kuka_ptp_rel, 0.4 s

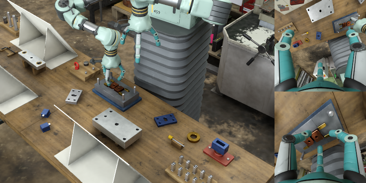R joints 76 37 -105 128 -143 96 50, 351 -141 89, 1 -1 -100, -96 -29 -1, 56, tips 0 -35 147, 31 18 146, -32 18 146. L joints 115 27 -91 94 -109 123 -64, 478 110 430, 0 0 -100, 0 -100 0, 142, tips 0 82 147, 71 -41 147, -71 -41 147. Torso joints 506. Camera 1532 830 1243, -64 -44 -63, -57 82 1

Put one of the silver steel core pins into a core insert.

R: PTP_REL {A1 0.84, A2 0.33, A3 0.64, A4 0.89, A5 0.98, A6 0.55, A7 -0.10}
